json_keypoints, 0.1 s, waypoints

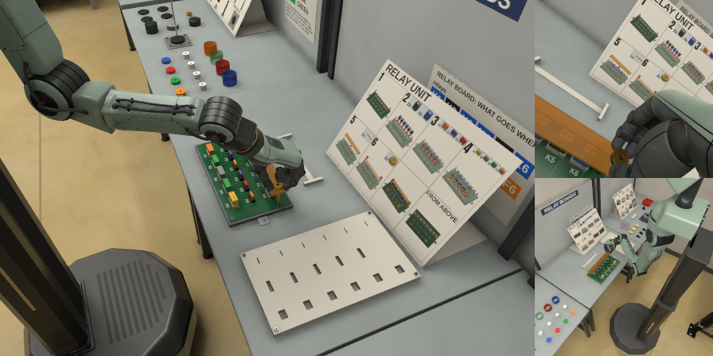R 532 -267 90, 0 0 -100, 99 -11 0, 17, tips 19 38 148, 32 73 150, 8 74 149, -14 50 69. Base. Camera 227 -876 784, 30 64 -71, 91 -42 -1
{"arm": {"points": [532.7, -267.1, 210.1, 514.2, -264.7, 90.2, 550.6, -268.5, 90.1], "thumb": [19.0, 37.8, 148.2], "index": [31.8, 72.6, 150.0], "middle": [8.0, 74.2, 149.5], "ring": [-13.6, 50.1, 68.8]}, "base": [0.0, 0.0, 0.000]}

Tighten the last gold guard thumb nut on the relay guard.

{"arm": {"points": [532.1, -266.1, 209.9, 522.5, -260.8, 89.9, 541.8, -272.4, 89.9], "thumb": [21.1, 50.7, 144.6], "index": [29.1, 64.9, 147.8], "middle": [7.7, 67.4, 146.7], "ring": [-13.6, 51.0, 67.2]}, "base": [-0.2, 0.0, -0.001]}
